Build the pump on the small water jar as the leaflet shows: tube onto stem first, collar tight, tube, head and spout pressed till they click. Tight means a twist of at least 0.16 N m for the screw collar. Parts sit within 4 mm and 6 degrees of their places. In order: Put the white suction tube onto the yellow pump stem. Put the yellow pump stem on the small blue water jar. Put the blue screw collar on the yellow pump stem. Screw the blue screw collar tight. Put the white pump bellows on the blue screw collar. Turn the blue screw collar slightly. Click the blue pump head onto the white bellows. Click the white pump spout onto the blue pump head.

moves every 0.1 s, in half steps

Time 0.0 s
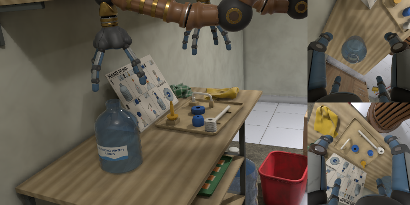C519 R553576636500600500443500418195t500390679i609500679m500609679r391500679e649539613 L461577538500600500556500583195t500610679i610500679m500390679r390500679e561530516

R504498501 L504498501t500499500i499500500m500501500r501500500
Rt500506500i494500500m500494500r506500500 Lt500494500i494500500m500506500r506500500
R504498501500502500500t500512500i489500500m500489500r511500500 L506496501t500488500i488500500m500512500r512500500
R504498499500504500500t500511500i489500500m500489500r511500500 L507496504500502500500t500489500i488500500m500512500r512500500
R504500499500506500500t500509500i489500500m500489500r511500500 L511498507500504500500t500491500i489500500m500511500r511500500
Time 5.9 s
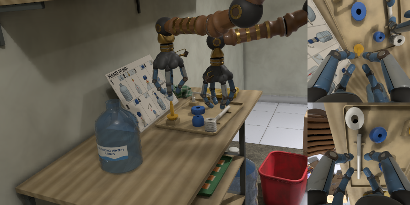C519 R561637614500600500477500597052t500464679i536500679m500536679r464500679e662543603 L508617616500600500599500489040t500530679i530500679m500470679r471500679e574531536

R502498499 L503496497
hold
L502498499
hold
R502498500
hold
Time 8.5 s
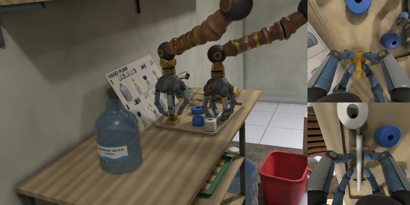C519 R561652614500600500477500597051t500465679i535500679m500535679r465500679e658542604 L508643616500600500599500489039t500529679i529500679m500471679r471500679e568525544

Rt500504500 Lt500495500i496500500m500505500r505500500
Rt500504500i495500500m500495500r505500500 L502498499t500496500i495500500m500505500r505500500
Rt500504500i495500500m500495500r505500500 Lt500496500i495500500m500505500r505500500
Rt500504500i495500500m500495500r505500500 Lt500495500i495500500m500505500r505500500
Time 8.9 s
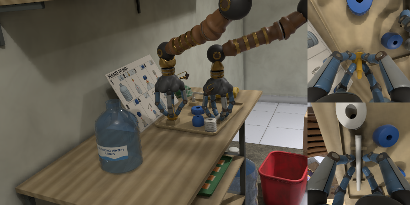C519 R561651614500600500477500597041t500469679i530500679m500530679r470500679e657542604 L507643616500600500599500489029t500524679i525500679m500475679r476500679e568525545

Rt500504500i495500500m500495500r505500500 Lt500496500i495500500m500505500r505500500
Rt500504500i495500500m500495500r505500500 Lt500496500i495500500m500505500r505500500
Rt500504500i495500500m500495500r505500500 Lt500495500i495500500m500505500r505500500
Rt500504500i494500500m500494500r506500500 Li495500500m500505500r505500500
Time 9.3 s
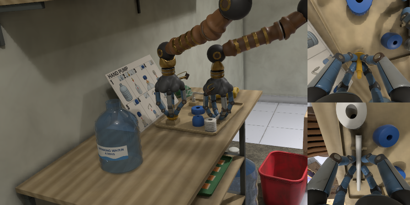C519 R561651614500600500477500597029t500475679i524500679m500524679r476500679e657542604 L507643616500600500599500489017t500518679i518500679m500482679r482500679e568525545

Rt500504500i494500499m500497499r501500499 Lt500495500i495500500m500506500r506500500
Rt500504498i492500496m500492496r508500496 Lt500501500i495500500m500506500r501500500
Rt500513492i480499487m499479487r522501487 Lt500498499i498500499m500503498r503500498
Rt500522486i468499478m499468478r533501478 Lt500489493i485500490m500516490r517500490
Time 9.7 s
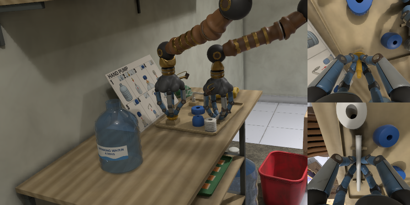C519 R561651614500600500477500597024t500477679i521501679m501521678r478499679e657542604 L507643616500600500599500489013t500517680i516500680m500485681r483500680e568525545

Rt500523485i468497478m497468478r534503477 Lt500479487i472500480m500528480r530500480
Ri472492481m493472481r527508482 Lt500479487r530500480
Ri473490481r522511485 Lt500482489i475500484m500525483r527500483
Ri473489481r522512485 Lm499525483
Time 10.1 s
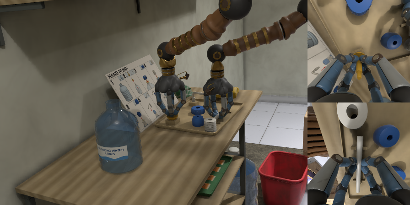C519 R561651614500600500477500597015t500481676i516506675m505516675r487493674e657542604 L508643616500600500599500489010t500515678i514500678m500486679r485500679e568525545

Ri472488481m492472480r522513485
Lr526501483
Ri472486481m491472480r522515485
Re493498511
Rt501520487i472484480r522517485
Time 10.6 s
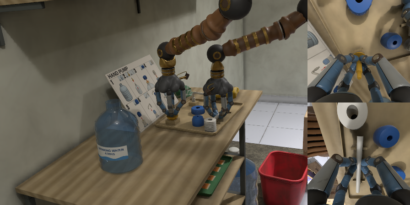C519 R561651614500600500477500597016t500481676i516505675m504516675r487493674e657542604 L507643616500600500599500489010t500515678i514500678m500486678r485500679e568525545

hold
Rt501520487i472483480m490471480r522519485e495498513
Rt501520487i472482480m489471480r522520485
Rt501520487i472481480
